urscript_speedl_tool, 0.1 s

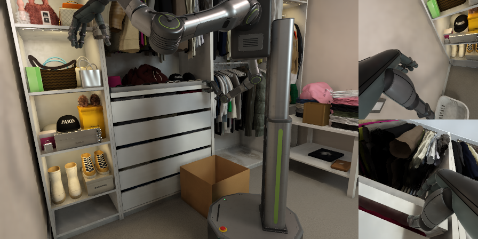R 218 163 2078, -78 0 62, 0 -100 0, 37, tips 18 18 148, 18 94 149, 7 52 89, -12 48 79, -26 47 71. L -351 -121 961, 0 100 0, 97 0 -24, 114, tips 18 13 147, 25 -124 148, 5 -124 149, -15 -125 145, -33 -123 122. Camera 1222, -1 22 98, 100 5 0

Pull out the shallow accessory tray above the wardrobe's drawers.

speedl(in_tool([-0.022, 0.000, 0.060, 0.00, 0.00, 0.00]), a=5) # right
rq_move(173) # right
set_thumb([0.000, 0.015, 0.000]) # right
set_index([0.000, -0.011, 0.000]) # right
set_middle([0.000, 0.000, 0.000]) # right
set_ring([0.000, 0.000, 0.000]) # right
set_little([0.000, 0.000, 0.000]) # right
speedl(in_tool([-0.001, 0.001, 0.000, 0.00, 0.00, 0.00]), a=5) # left
rq_move(0) # left
set_thumb([0.000, 0.000, 0.000]) # left
set_index([0.000, 0.000, 0.000]) # left
set_middle([0.000, 0.000, 0.000]) # left
set_ring([0.000, 0.000, 0.000]) # left
set_little([0.000, 0.000, 0.000]) # left
